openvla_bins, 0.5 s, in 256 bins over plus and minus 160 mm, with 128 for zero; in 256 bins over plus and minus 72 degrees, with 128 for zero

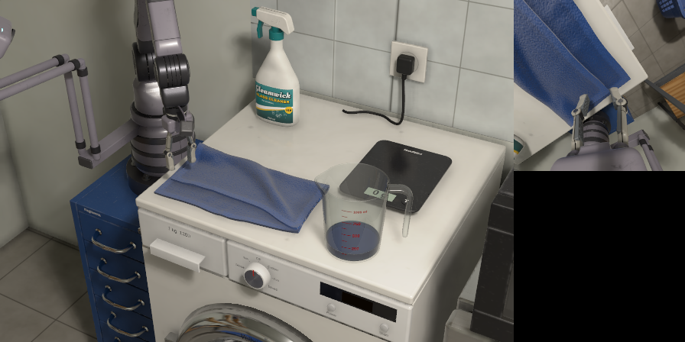R -155 -25 1609, 3 83 56, -83 33 -45, 36. Camera 939, -3 -83 -56

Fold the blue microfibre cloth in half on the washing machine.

115 136 145 129 130 128 99
